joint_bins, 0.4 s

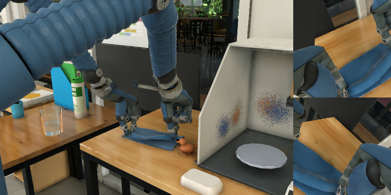R joints 116 9 28 80 -84 -21 57, 835 -135 60, -5 -6 -100, 97 25 -6, 0, tips 27 62 197, 30 88 199, 11 72 101, -18 69 90. L joints 121 -8 8 90 25 5 -9, 784 84 29, -6 -17 -98, -100 -4 7, 0, tips 27 -61 197, 30 -88 198, 11 -70 112, -19 -66 99. Torso joints 308. Camera -74 -804 585, 71 64 -31, 66 -75 -3

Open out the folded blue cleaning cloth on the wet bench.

128 128 128 128 128 128 128 0 128 128 128 128 128 128 128 128 128 128 128 128 132 127 127 128 129 124 129 0 128 125 127 129 132 126 128 128 123 128 127 124 128
